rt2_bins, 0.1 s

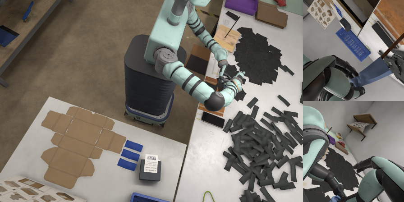R 515 -18 979, 9 43 -90, 48 77 41, 81, tips 17 -8 102, 18 88 105, 3 89 106. L 488 -58 963, 85 -51 -14, 52 85 3, 23, tips 12 -21 105, 18 -56 105, 3 -57 105. Base. Camera 89 -830 1992, -4 42 -91, 95 29 10

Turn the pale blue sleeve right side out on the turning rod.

0 128 128 128 128 128 128 0 130 128 127 128 128 128 128 128 128 128 128 128 128 128 128 149 128 129 128 128 128 128 128 128 128 128 128 128
